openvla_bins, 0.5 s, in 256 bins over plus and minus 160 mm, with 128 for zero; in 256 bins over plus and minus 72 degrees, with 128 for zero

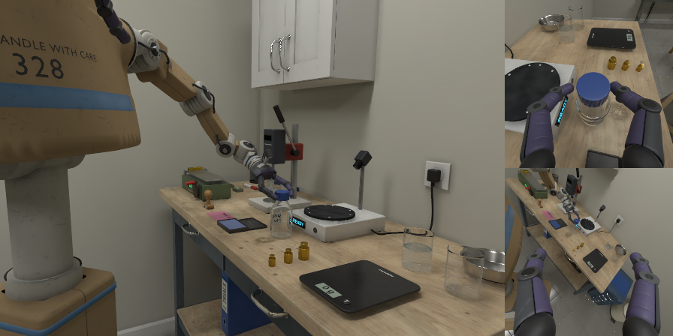R -131 -222 489, 45 34 82, 88 -30 -36, 126, tips 0 -74 146, 0 74 147. L 99 86 1094, 54 60 -59, -78 9 -63, 54, tips 0 40 146, 0 -31 147. Camera 380, 1 -99 -15

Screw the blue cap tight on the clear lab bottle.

128 128 128 128 128 128 255 128 128 128 128 128 128 124 154 130 118 100 108 178 128 128 129 128 126 128
